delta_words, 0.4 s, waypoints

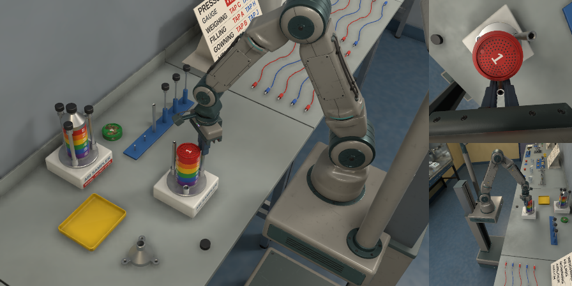R 54 1065 1027, 0 100 0, -48 0 88, 11. Base. Camera 1249, 6 71 70, 100 -8 0

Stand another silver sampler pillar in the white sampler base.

R right 1 down 1 open 14 B500500500
